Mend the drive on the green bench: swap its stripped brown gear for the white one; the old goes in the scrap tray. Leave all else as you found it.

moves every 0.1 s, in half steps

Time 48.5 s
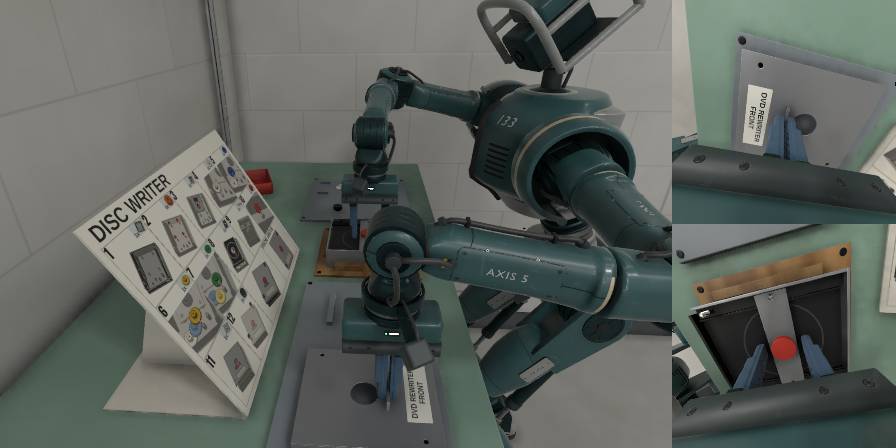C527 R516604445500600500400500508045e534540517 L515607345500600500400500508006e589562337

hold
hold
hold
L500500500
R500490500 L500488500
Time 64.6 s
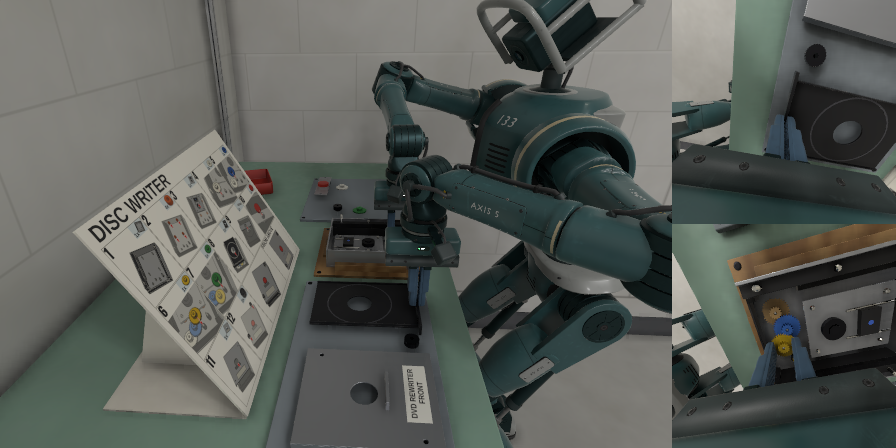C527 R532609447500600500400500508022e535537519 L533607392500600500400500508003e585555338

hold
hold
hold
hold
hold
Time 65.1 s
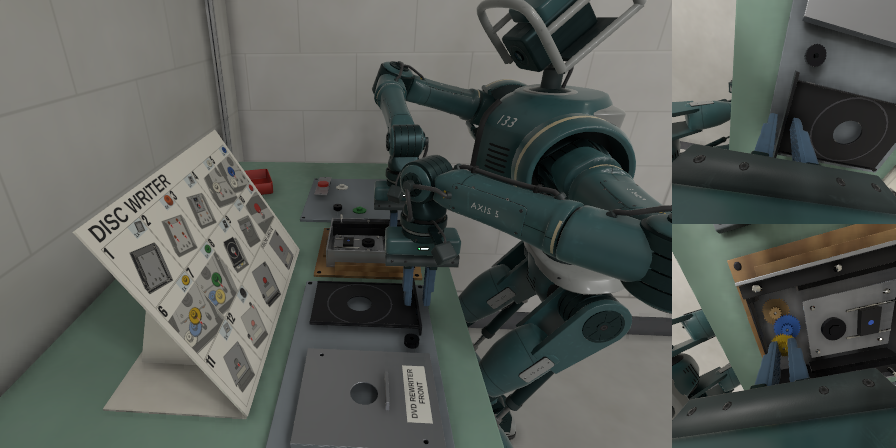C527 R532609447500600500400500508012e535537519 L533607392500600500400500508020e585555338

R499494502 L500490500
R499474502 L500472500
R499452502e510470502 L500454504500500500503
R500436504 L499442513
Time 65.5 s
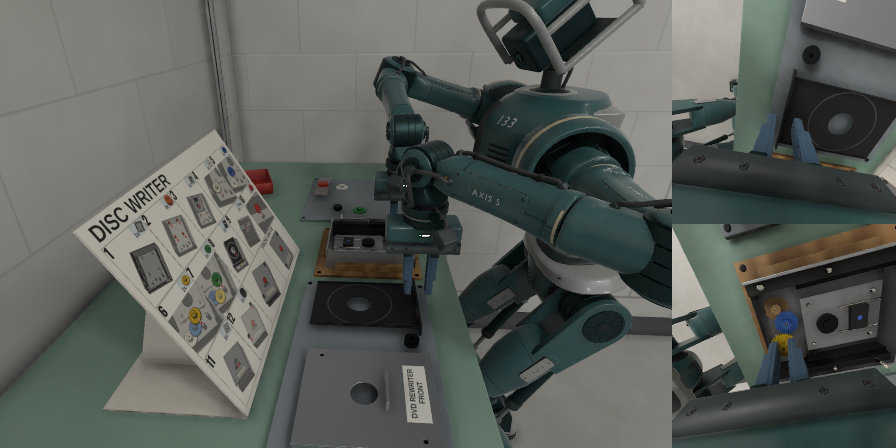C527 R532602447500600500400500508012e536534520 L533600393500600500400500508023e584554338

R498442519 L496448536
R494462546 L493468567
R489486575 L492486591
R486502595 L494494601e424412553
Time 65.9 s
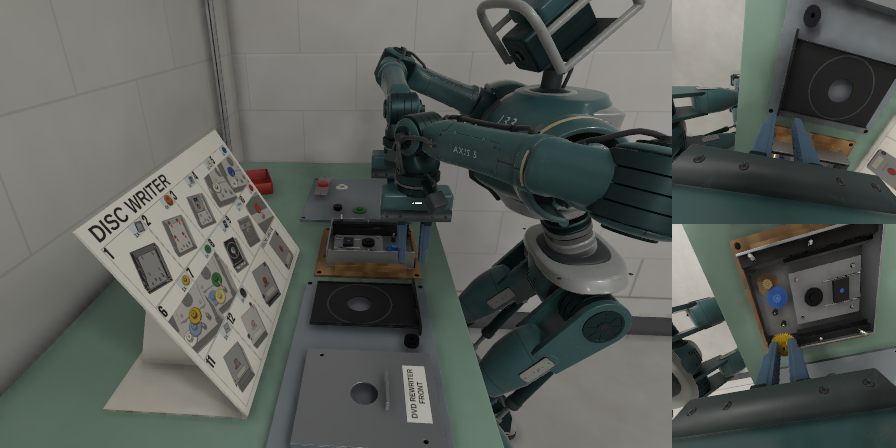C527 R531595458500600500400500508012e537529529 L532594408500600499400500508023e575538344

R486510604 L493496605e419422564
R487512602 L491498604e421432574
R487510602 L492498602e427440581
R486510606 L493500599e433450581
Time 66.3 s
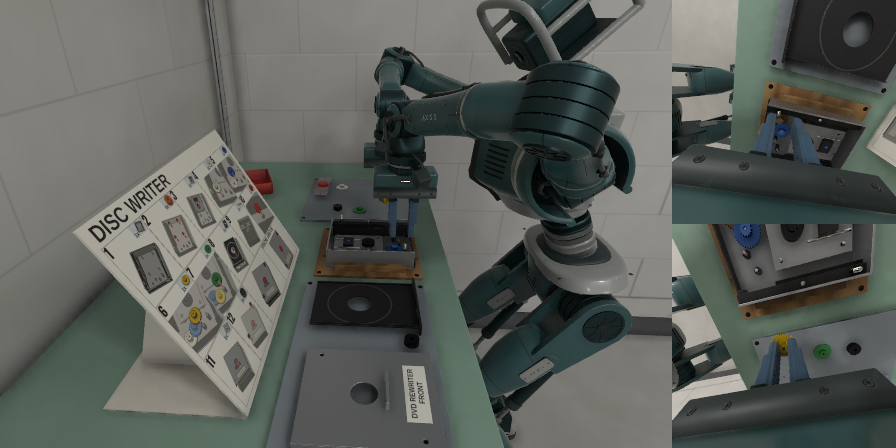C527 R529598480500600500400500508012e540531551 L531594429500600499400500508023e558523359

R488520592 L494498583e447464570
R491536566 L494500559
R495550539 L497500534
R497552516 L498500514
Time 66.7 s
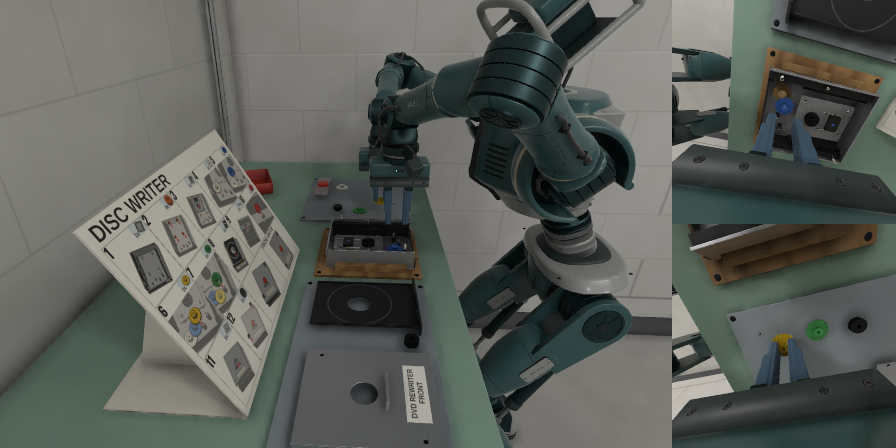C527 R527606493500600500400500508012e544535564 L530593441500600500400500508023e550517371

R498544504
R500532500
R501518498
hold
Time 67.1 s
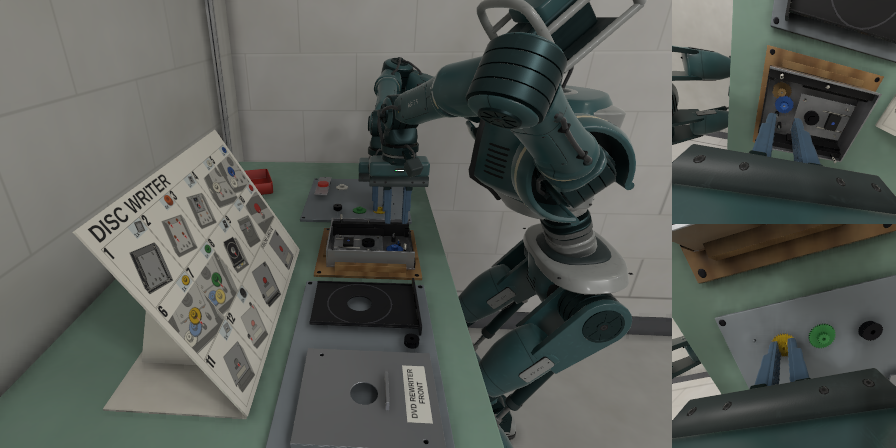C527 R527611493500600500400500508012e543539564 L530593441500600500400500508023e550517371

hold
hold
L500516500
L500534500
L500550500
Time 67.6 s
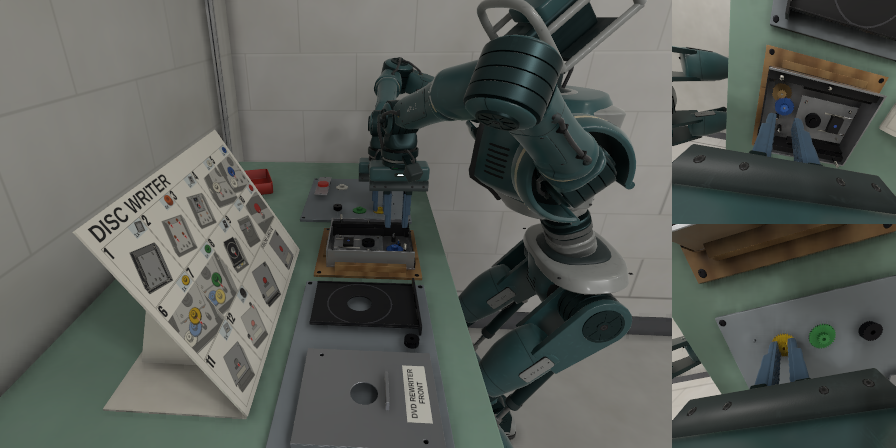C527 R527611493500600500400500508012e543539564 L530597441500600500400500508023e549518372

L500554500
L500546500
L500534500
L500526500
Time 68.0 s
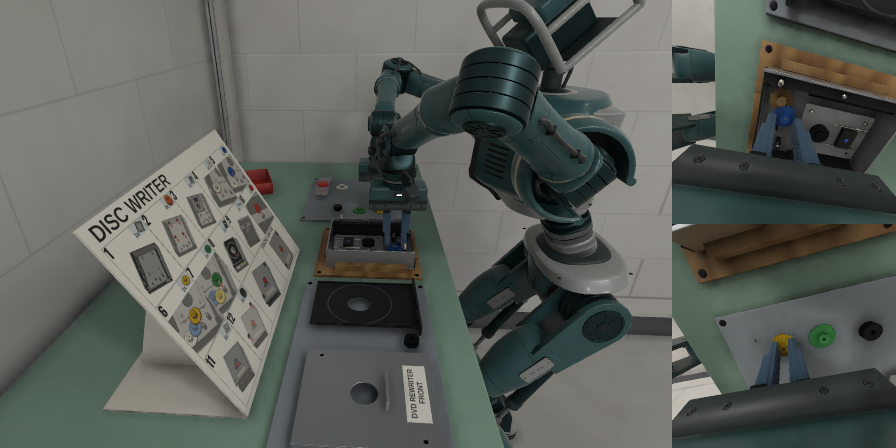C527 R527611493500600500400500508012e543539564 L530607441500600500400500508023e545520374

L501520498
L500512500
hold
hold
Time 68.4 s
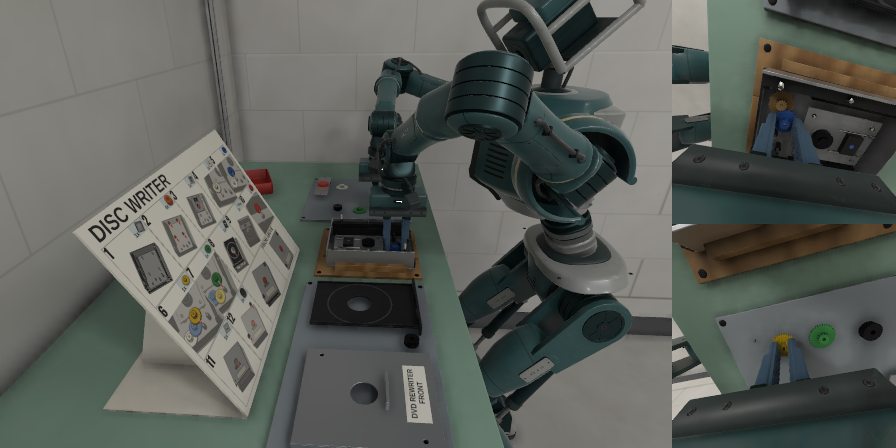C527 R527611493500600500400500508012e543539564 L530609441500600500400500508023e544521374

R500504500500500500510 L498502499500500500484
hold
hold
L500502500
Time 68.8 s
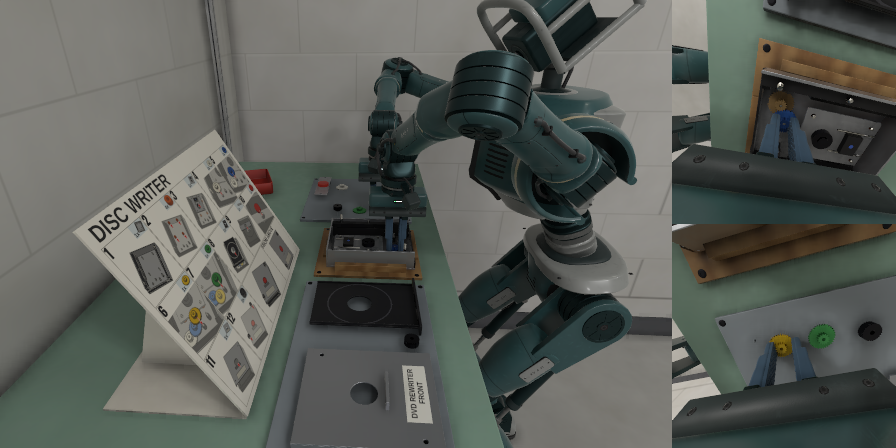C527 R527611493500600500400500507022e543539564 L530609441500600500400500508013e544521374

R500502500 L500498500
R500484500 L500482500
R501462498 L500462500
R502438496 L500442500e522486486
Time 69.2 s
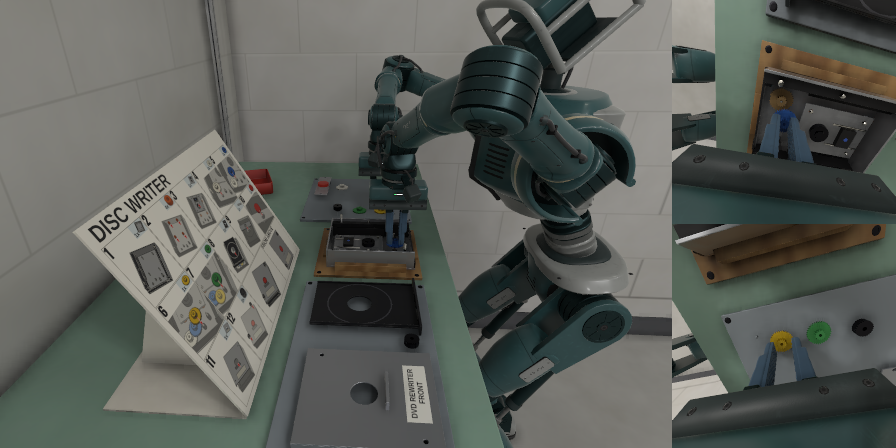C527 R527606493500600500400500508022e543537564 L530604440500600500400500508012e546520373

R502428490 L499432493e527488480
R504442464 L497446470
R506464435e483472441 L497466441
R508484409e474480415 L496486414
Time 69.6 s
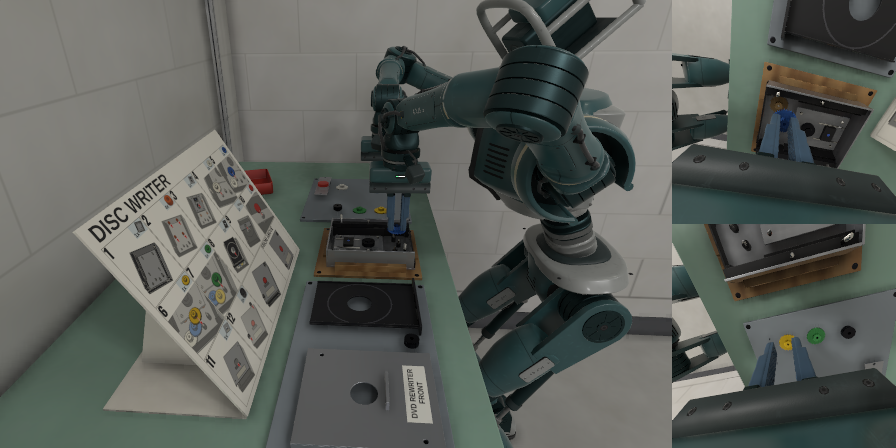C527 R528595483500600500400500508022e543531558 L529594432500600500400500508012e553520366

R509494396e473488403 L494496400
R511502392e477496399 L493502393
R512502391e483500395 L494502391
R511500392e489502396 L493502393
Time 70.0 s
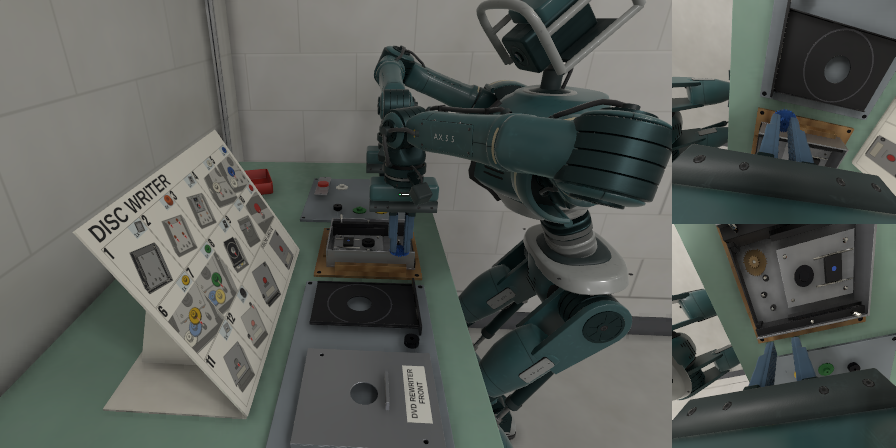C527 R530595461500600501400500508022e538529536 L528594410500600501400500508012e568532349

R509500392e496504395 L493500393
R508502398 L493502397
R509502405 L494502404
R507500428 L496500428
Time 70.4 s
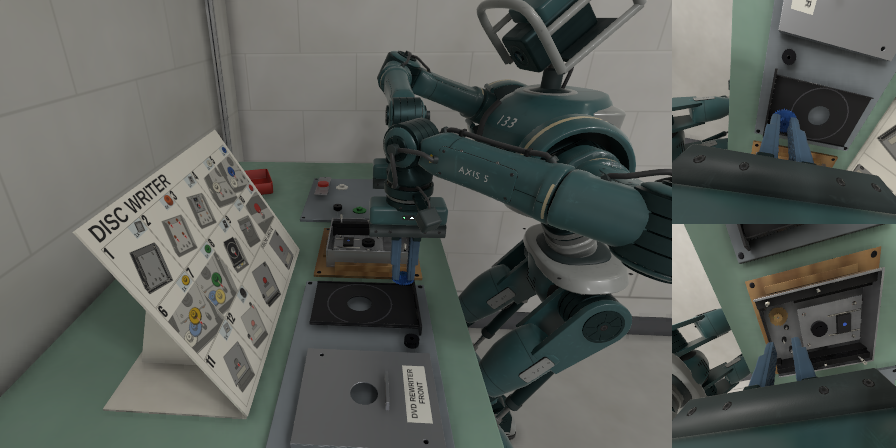C527 R531595440500600501400500508022e538531515 L526594389500600501400500508012e581547340

R505500452 L496500452
R502500477 L496500476
R499500493
hold
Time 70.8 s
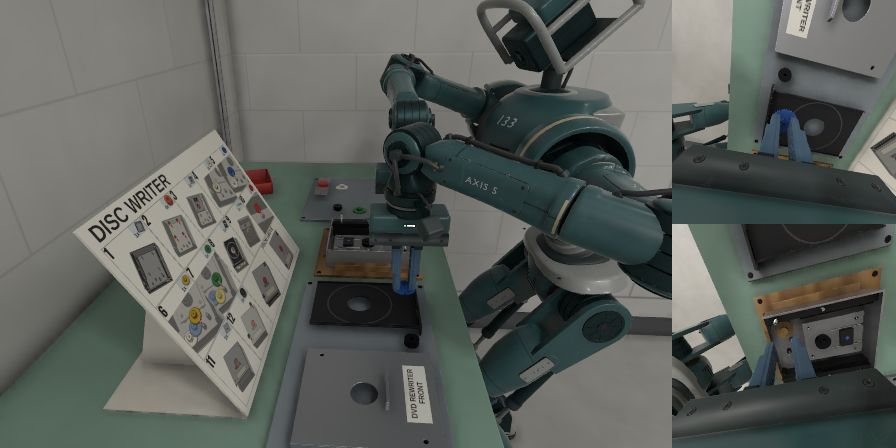C527 R532595435500600500400500508022e539532508 L526594385500600500400500508012e584551339

hold
hold
R499516502
R499534502
R499548502
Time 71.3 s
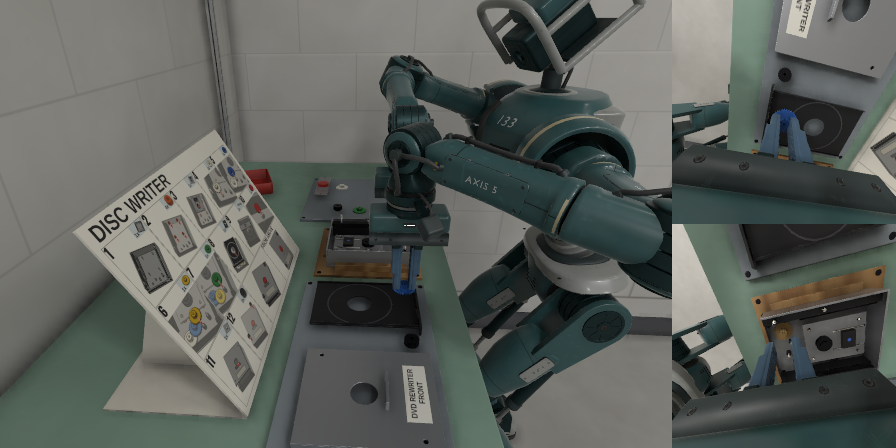C527 R531598435500600500400500508022e538533509 L526594385500600500400500508012e584551339

R500554500
R500546500
R500534500
R500526500
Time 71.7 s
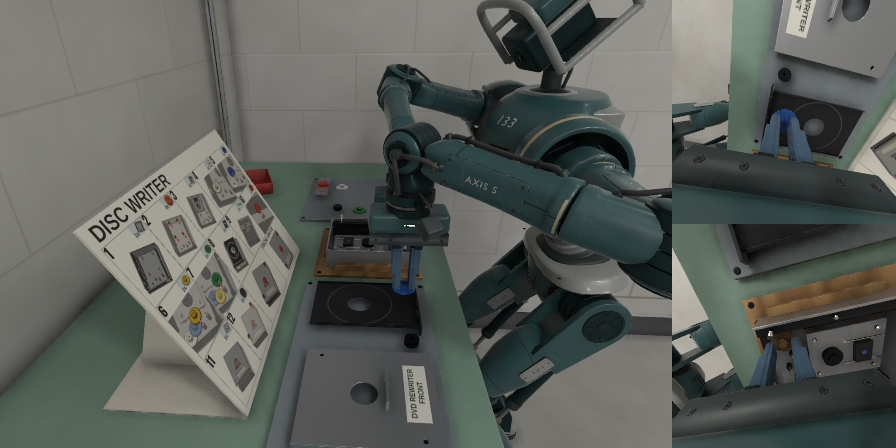C527 R531607435500600500400500508022e537538508 L526594385500600500400500508012e584551339

R500522500
hold
R500504500
hold
hold
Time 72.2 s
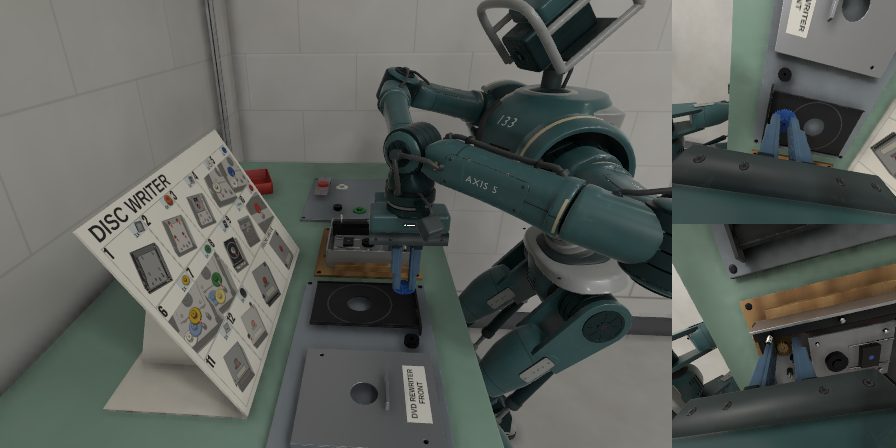C527 R531610435500600500400500508022e537539508 L526594385500600500400500508012e584551339

R500504500500500500485
hold
hold
hold
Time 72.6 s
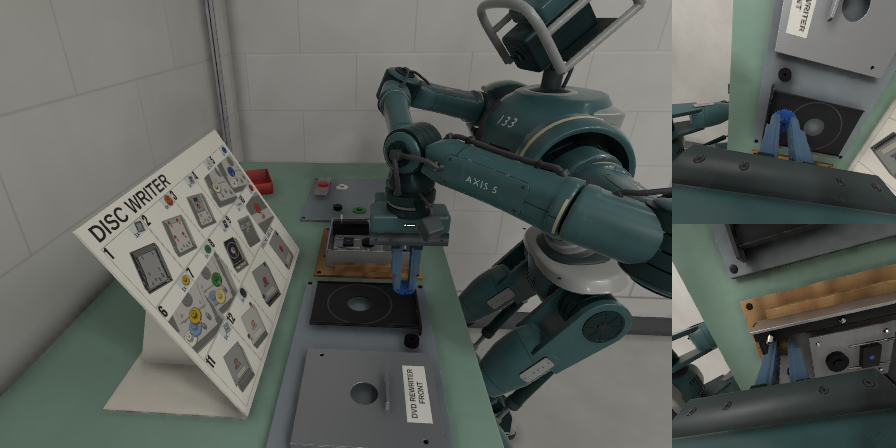C527 R531610435500600500400500508012e537539508 L526594385500600500400500508012e584551339

R498492499
R498474499
R498450499
R499432502
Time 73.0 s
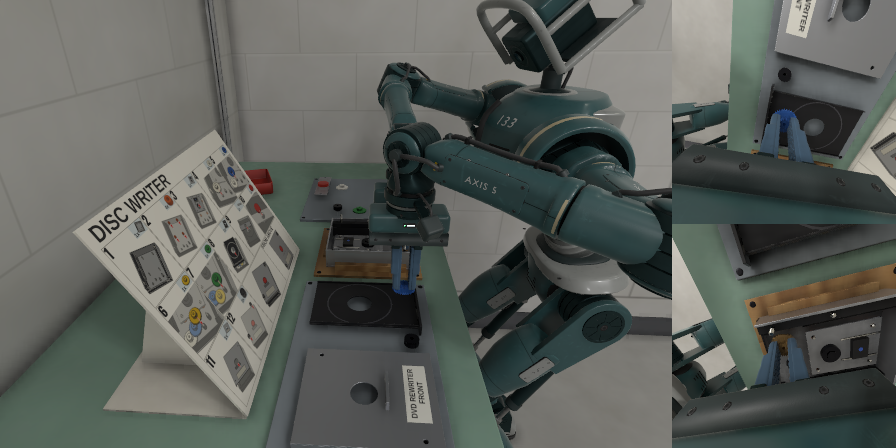C527 R531605435500600500400500508012e537537508 L526594385500600500400500508012e584551339

R490434511502496501500
R473450529504488502500
R454470551506480505500
R438486570508474506500
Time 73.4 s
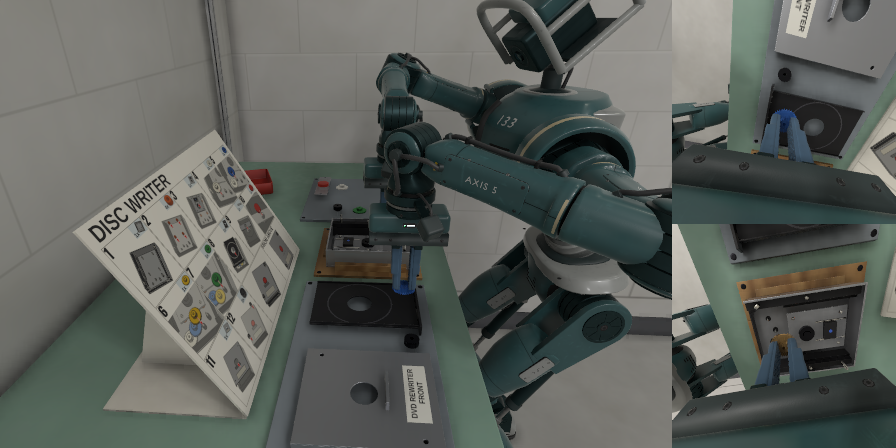C527 R524594443497600503400497497012e538532513 L526594385500600500400500508012e584551339

R429496581510470507500
R425498584512468508500
R425498584511468510500
R426498582511468510500
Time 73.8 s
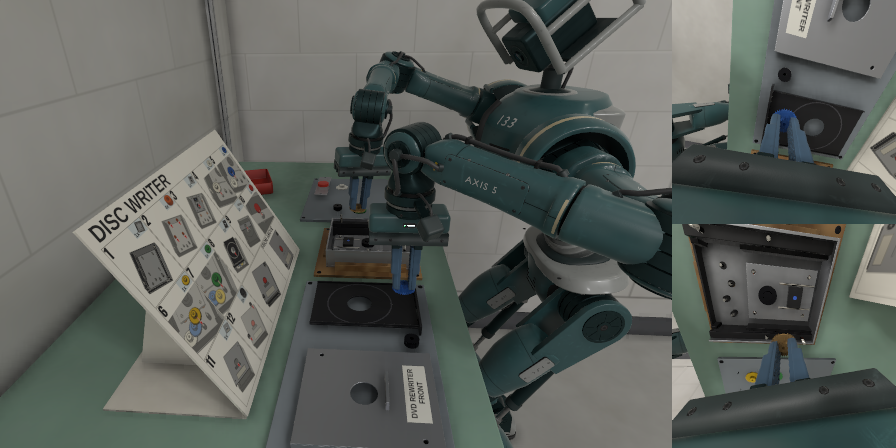C527 R509594461490599509404493474012e536532526 L526594385500600500400500508012e584551339

R427498581511468510500
R424498582512468508500e504496548
R424496582512468508500
R424496582511468510500
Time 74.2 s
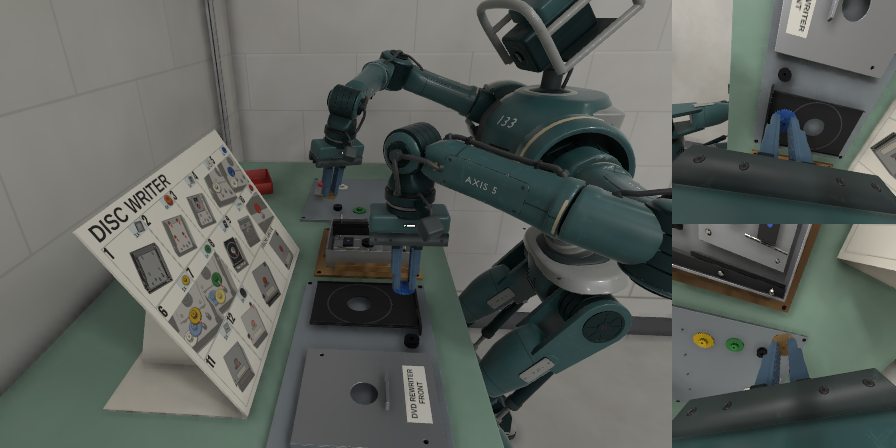C527 R494593479482597514413491451012e537532536 L526594385500600500400500508012e584551339

R427498581511468510500
R424498582511468510500
R424496582511468510500
R424496582512468508500
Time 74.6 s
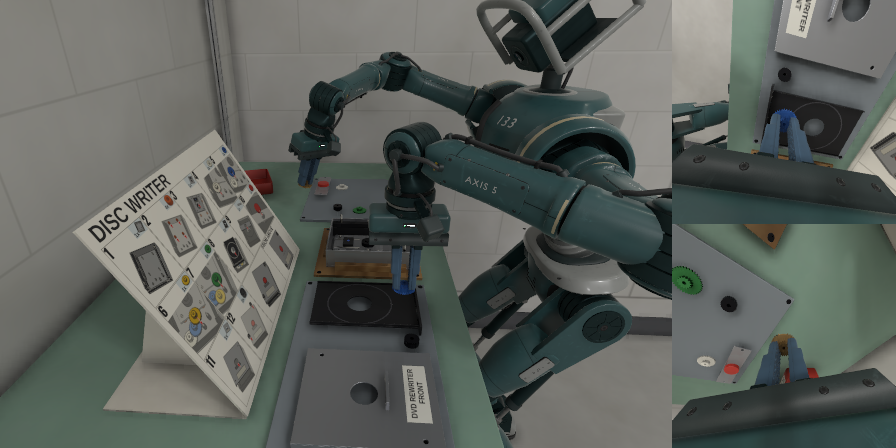C527 R478593497472595516428490431012e538534546 L526594385500600500400500508012e584551339

R424496582510466507500
R425496580509468509500
R425498580511468510500
R425496580511468510500
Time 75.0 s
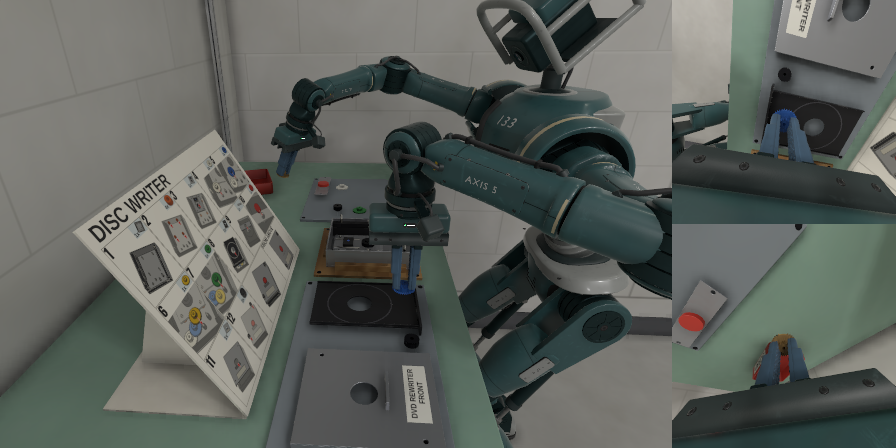C527 R462592514464592515447493416012e539537553 L526594385500600500400500508012e584551339

R424496582511466510500
R425496580511466510500
R426496578511468510500
R431496571511470510500
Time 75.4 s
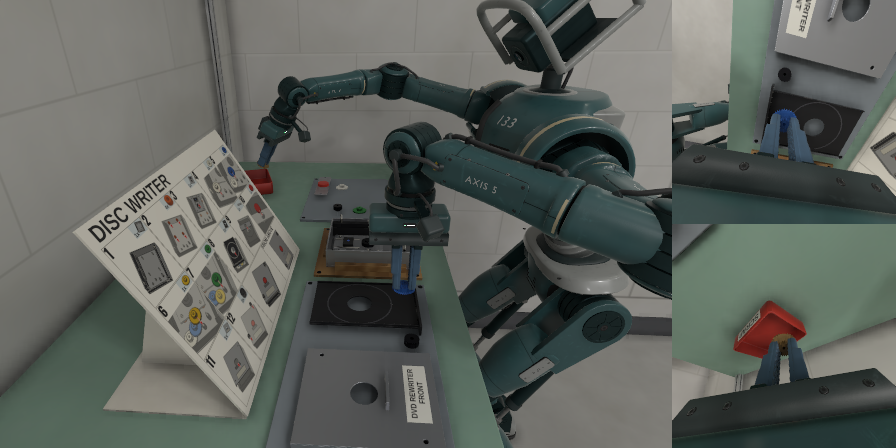C527 R447592531455589512468497405012e539541557 L526594385500600500400500508012e584551339

R443496560509476509500
R458498542506482505500
R476498524503490504500
hold
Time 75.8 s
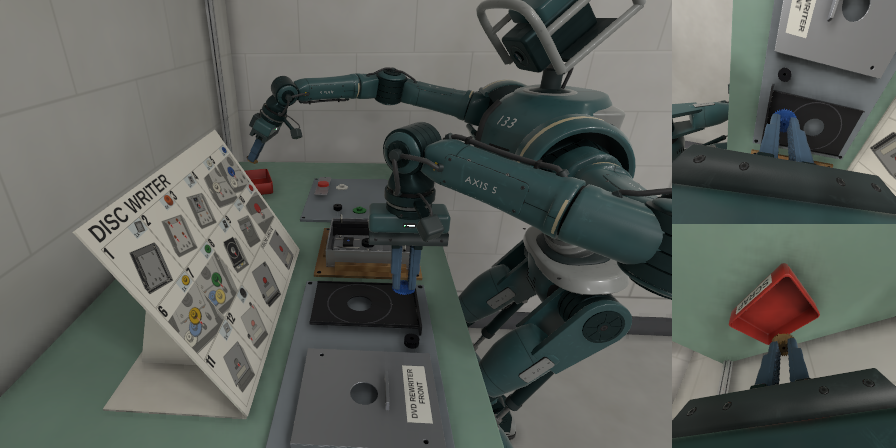C527 R440591539451587510479500402012e538545556 L526594385500600500400500508012e584551339

hold
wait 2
R500500500
R500500500500498500500
hold
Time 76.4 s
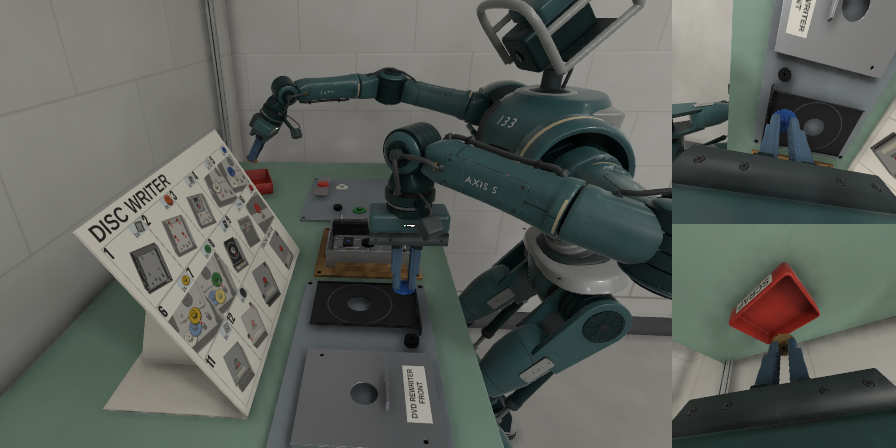C527 R440591539451587510479500402012e538545556 L526594385500600500400500508012e584551339

hold
R500518504500502500500
R502536510
R502554510
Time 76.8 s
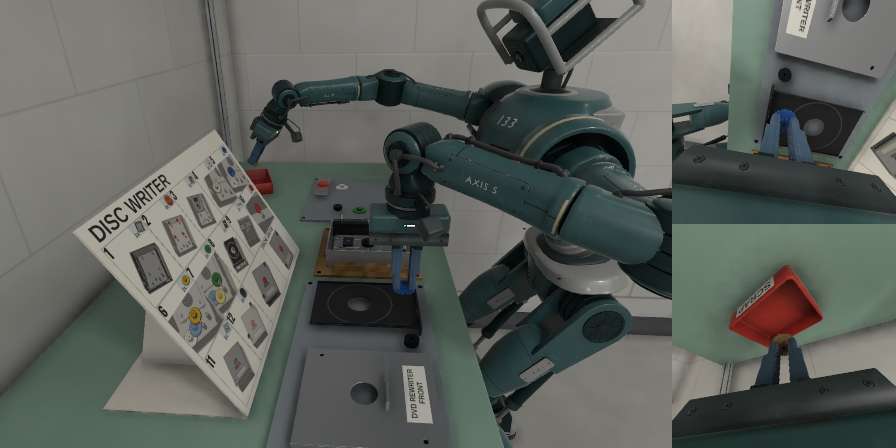C527 R440595540451587510479500402012e538546557 L526594385500600500400500508012e584551339

R501558507500502500500
R501560503
R500552500
R500540500
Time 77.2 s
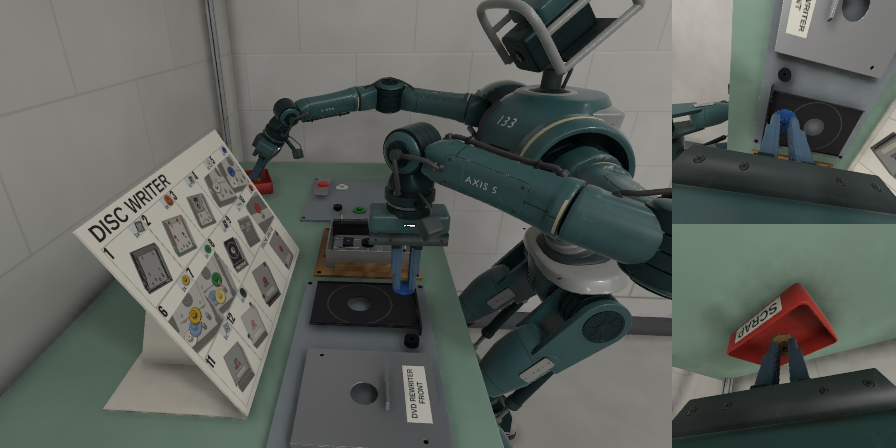C527 R440607541451587511478500402012e537552558 L526594385500600500400500508012e584551339

R500526500
R500510500
hold
hold
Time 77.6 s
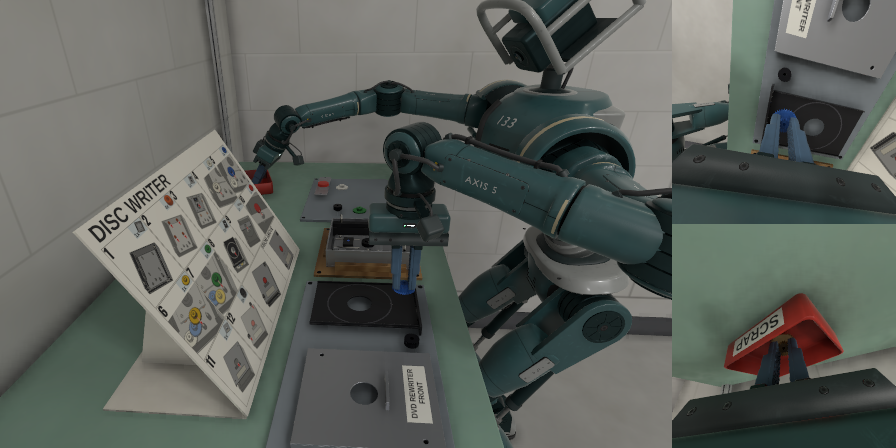C527 R440610541451587511478500402012e537553558 L526594385500600500400500508012e584551339

R500500500500500500518
hold
hold
hold
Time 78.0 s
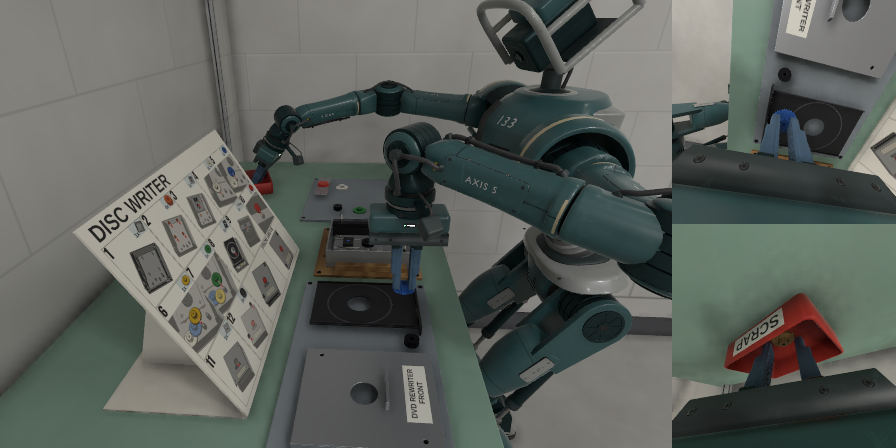C527 R440610541451587511478500402030e537553558 L526594385500600500400500508012e584551339

R503490499
R505470498
R510448498
R516432499e512454512
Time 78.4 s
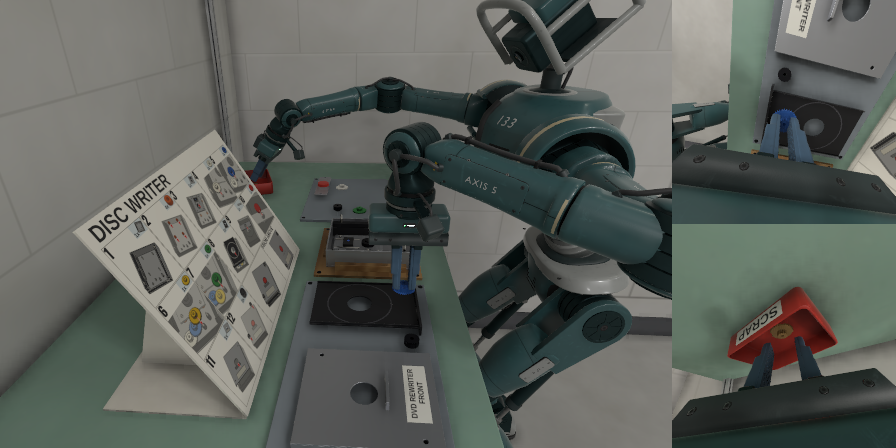C527 R441604541451586511478500402030e538550559 L526594385500600500400500508012e584551339

R534438498498506495492e517454519
R562456496493516488500
R586482492489524481500
R602498490487530476500
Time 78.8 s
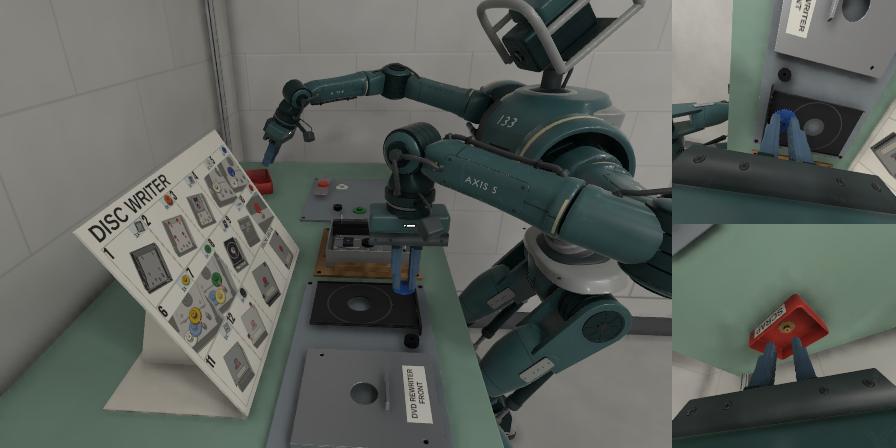C527 R453595539458590511469497405022e543542566 L526594385500600500400500508012e584551339

R613508489486534474500
R616510488484536473500
R615508490484534473500
R618508489484534473500e533488538
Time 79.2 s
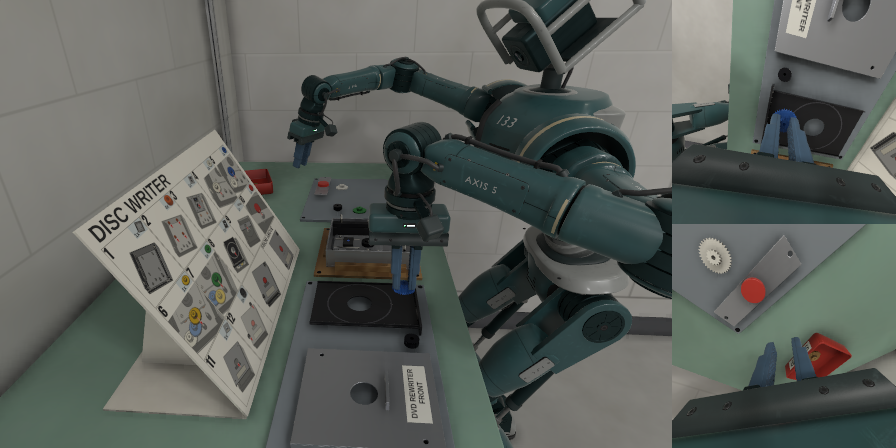C527 R477596537478597509446495416022e550539575 L526594385500600500400500508012e584551339

R614508487486534474500
R608508487486532474500
R591506490488528479500 L500500500
R565504493492520485500
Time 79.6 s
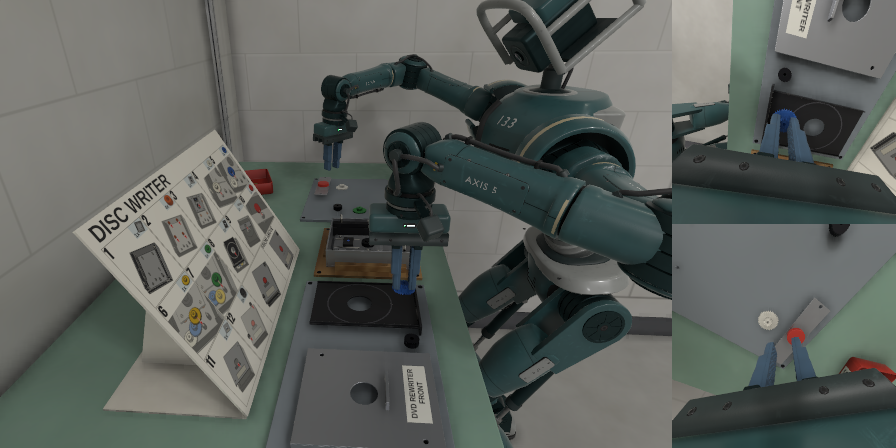C527 R499597534495600502428498431022e557538582 L526594385500600500400500508012e584551339

R540502495494512489500
R517502497
hold
hold
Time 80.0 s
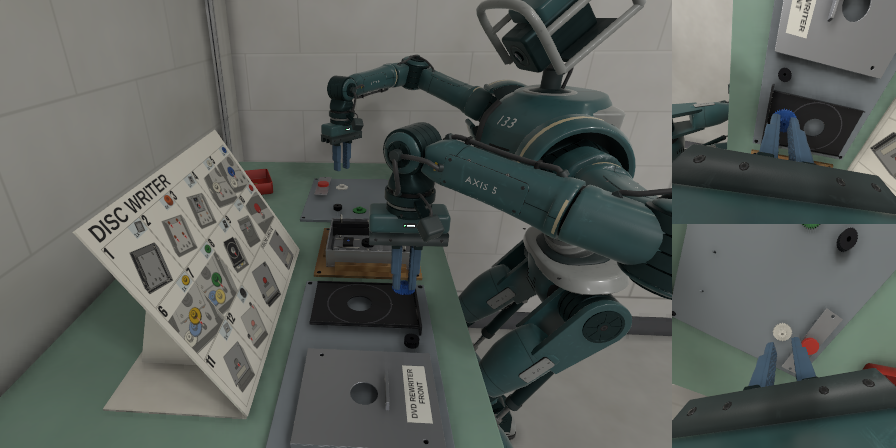C527 R504598533500600500424500435022e558539584 L526594385500600500400500508012e584551339

hold
hold
R499516502
R501530503
R501544503
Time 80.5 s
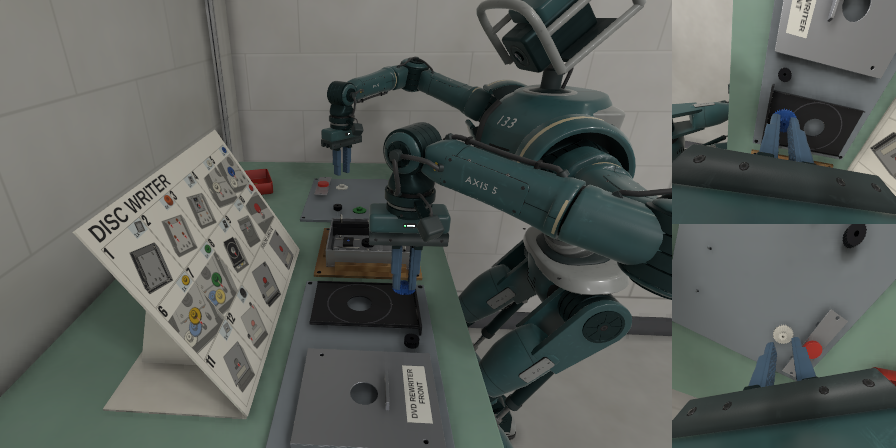C527 R504602533500600500424500435022e558540584 L526594385500600500400500508012e584551339

R501546503
R501542503
R499530502
R499522502
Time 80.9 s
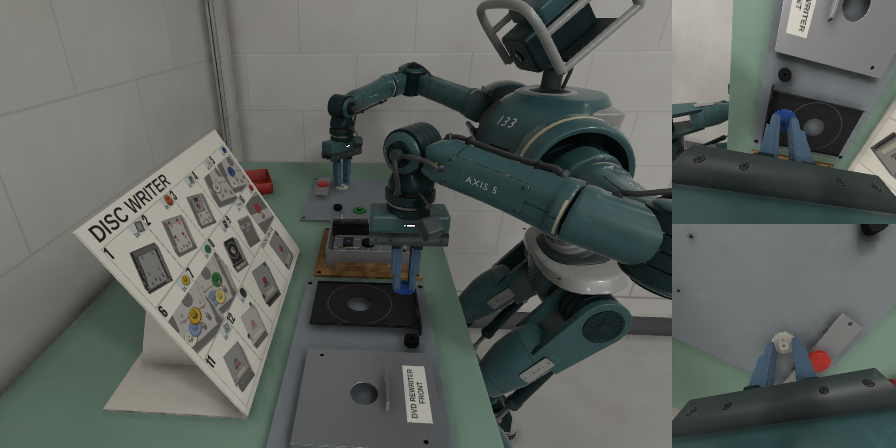C527 R504610534500600500424500435022e557544585 L526594385500600500400500508012e584551339

R500518500e500500500
R500512500
hold
hold
R500502500500500500485 L500500500
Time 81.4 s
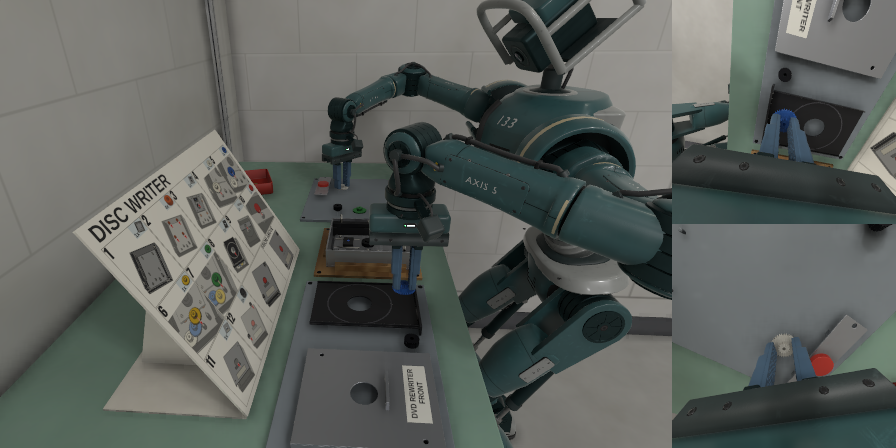C527 R504611534500600500424500435022e557544584 L526594385500600500400500508012e584551339

hold
hold
hold
R500500500
R500482500
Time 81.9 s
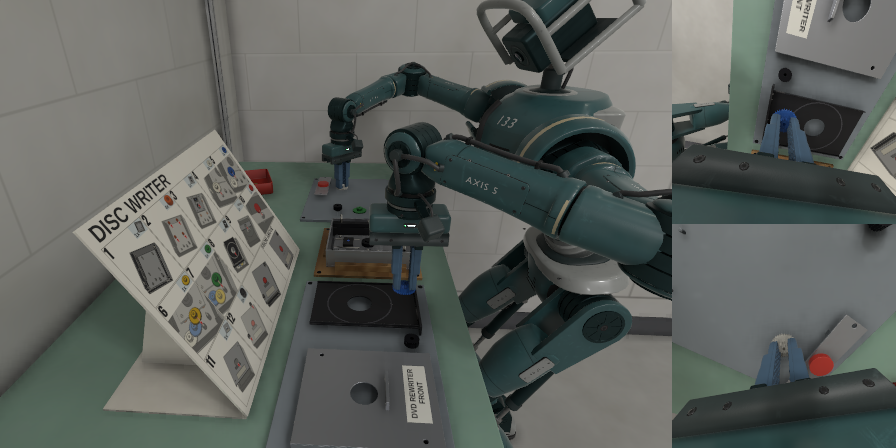C527 R504611534500600500424500435012e557544584 L526594385500600500400500508012e584552339

R500460500
R500436500
R502428496
R507438477
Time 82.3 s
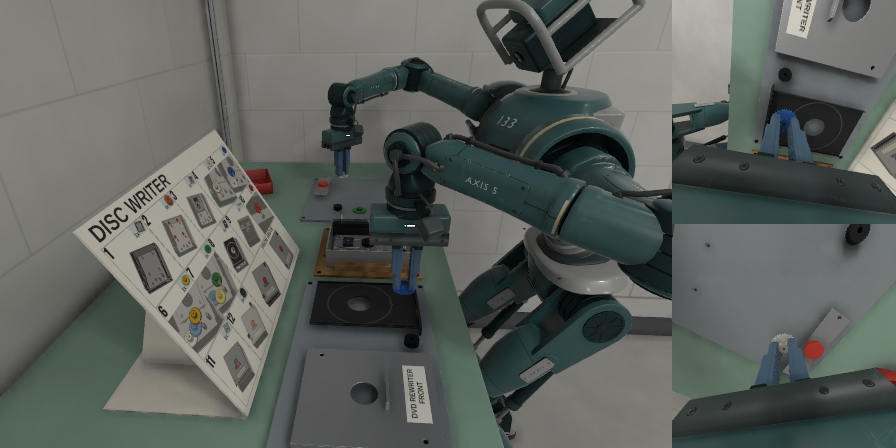C527 R504600534500600500424500435012e559540584 L526594385500600500400500508012e584552339

R514458451
R523480422e473476463
R527494404e467476453
R531502395e463480447
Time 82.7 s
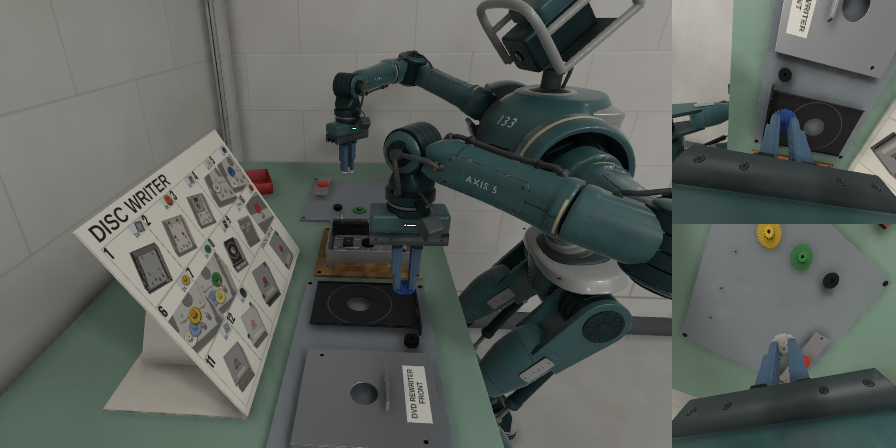C527 R508594519500600501424500435012e554535577 L526594385500600500400500508012e584551339

R531502395e463484443
R532502394e462486436
R531502395e462486429
R532502394e465488424
